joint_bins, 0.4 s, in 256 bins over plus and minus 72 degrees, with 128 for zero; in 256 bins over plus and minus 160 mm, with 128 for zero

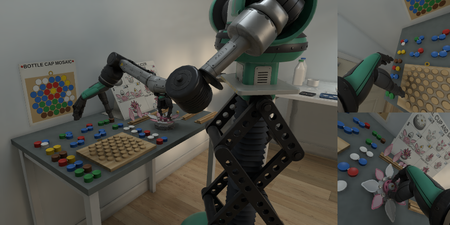R joints -33 12 -3 128 -21 -69 56, 297 -288 66, 2 0 -100, 76 -65 1, 17, tips 14 25 124, 15 70 125, 6 44 69, -10 41 62, -22 40 56. L joints 45 15 -56 85 14 -77 53, 549 14 166, 0 0 -100, -100 0 0, 96, tips 15 12 123, 21 -106 124, 4 -106 125, -13 -107 122, -28 -104 102. Torso joints 354. Base. Camera 279 882 476, 0 -95 -32, -100 0 1

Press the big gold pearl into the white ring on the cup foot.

128 128 128 129 128 127 127 45 128 128 128 128 127 128 128 128 130 128 128 131 128 127 131 128 128 128 128 128 128 128 255 128 128 128 128 128 128 128 128 128 128 128 128 128 128 128 128 128 128 128
